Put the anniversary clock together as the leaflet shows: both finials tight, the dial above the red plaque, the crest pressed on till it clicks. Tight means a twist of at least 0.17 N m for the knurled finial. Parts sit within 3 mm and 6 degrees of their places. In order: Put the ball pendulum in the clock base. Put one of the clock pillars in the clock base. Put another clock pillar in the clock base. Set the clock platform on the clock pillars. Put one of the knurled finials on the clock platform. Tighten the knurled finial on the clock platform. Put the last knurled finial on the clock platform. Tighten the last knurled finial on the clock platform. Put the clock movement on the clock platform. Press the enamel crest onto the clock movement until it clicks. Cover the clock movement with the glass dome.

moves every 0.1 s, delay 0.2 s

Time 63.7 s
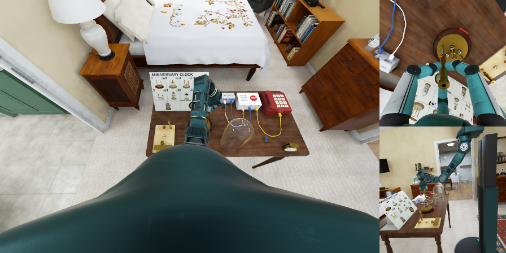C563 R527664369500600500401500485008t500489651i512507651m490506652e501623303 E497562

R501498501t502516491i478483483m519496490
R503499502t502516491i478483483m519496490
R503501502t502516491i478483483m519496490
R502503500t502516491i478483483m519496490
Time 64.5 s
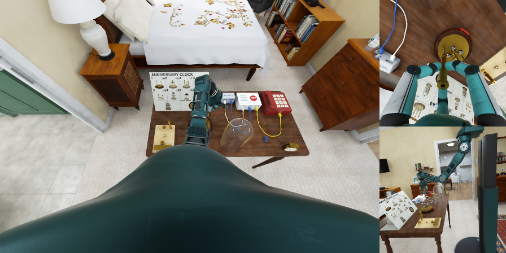C563 R528665369500600500401500485008t500489651i512507651m490506652e502622303 E497562

Rt502516491i479483483m519496490
Rt502516491i478483483m519496490
Rt502516491i479483483m519496490
Rt502516491i479483483m519496490
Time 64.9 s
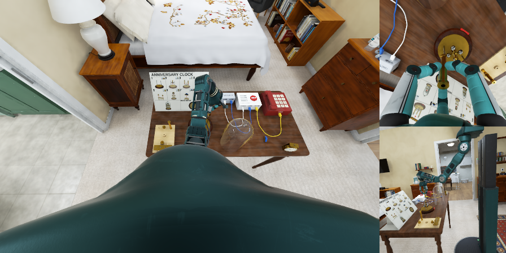C563 R528664369500600500401500485008t500489651i512507651m490506652e502622303 E497562

R499500500t502516491i479483483m519496490
R499499500t502516491i479483483m519496490
R499497499t502516491i479483483m519496490
R500497497t502516491i479483483m519497490
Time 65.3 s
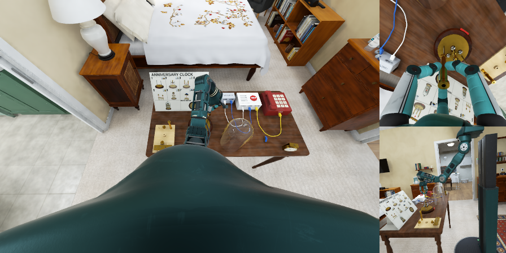C563 R528664369500600500401500485008t500489651i512507651m490506652e502622303 E497562

R499498495t502516491i479483483m519497490
R500501495t502516491i479483483m519497490
R500503498t502516491i479483483m519497490
R500505499t502516491i479483483m519497490
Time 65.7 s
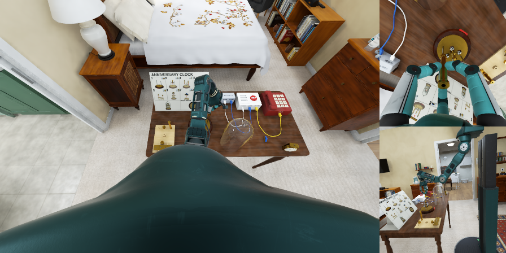C563 R528664368500600500401500485008t500489651i512507651m490506652e502623302 E497562

R500506500t502516491i479483483m519497490
R500506500t502516491i479483483m519497490
R500499500t502516491i479483483m519497490
Rt502516492i479483484m519497491
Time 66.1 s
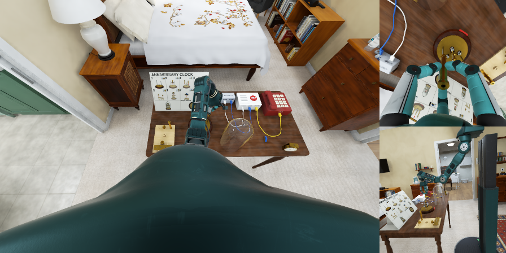C563 R528665368500600500401501485008t500489651i512507651m490506651e502624302 E497562

R500500501t502516491i479483483m519497490
Rt502516491i479483484m519497490
Rt502516491i479483484m519497490
Rt502516491i479483484m519497490
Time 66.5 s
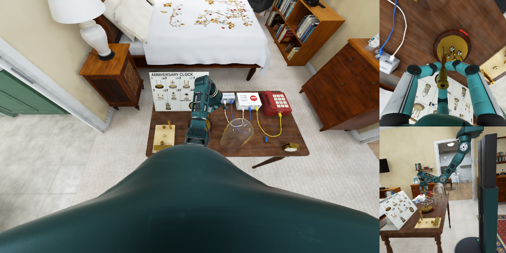C563 R528664367500600500401500485008t500489651i512507651m490506652e502623301 E497562

Rt502516491i479483484m519497490
R500498500t502516491i479483484m519497490
R500497500501500501500t502516491i479483484m519497490
R500497501502500501500t502516491i479483484m519497490
